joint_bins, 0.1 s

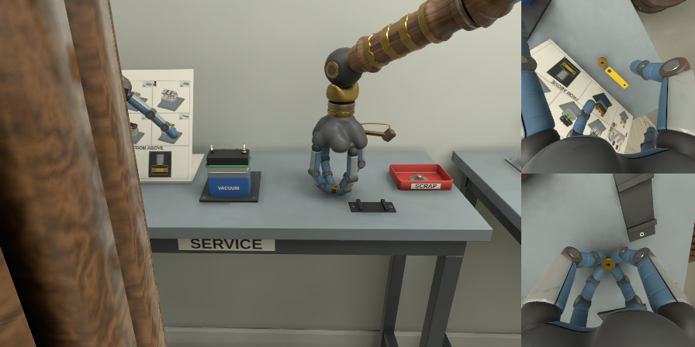R joints 67 89 -119 100 84 -61 -72, 614 -470 20, 0 0 -100, -29 96 0, 21, tips 0 -20 177, 21 0 178, 0 21 177, -20 0 178. L joints 29 91 -104 100 88 -75 68, 667 54 139, 1 0 -100, -100 6 -1, 98, tips 0 65 179, 146 0 157, 0 -53 179, -146 0 157. Torso joints 413. Base. Camera -231 -221 465, 90 -7 -43, -9 -100 -2

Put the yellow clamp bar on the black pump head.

128 128 128 128 128 128 128 8 128 128 128 128 128 128 128 128 128 128 128 128 132 127 127 129 127 128 126 99 128 125 128 128 128 128 128 131 124 128 128 128 128 128 128 128
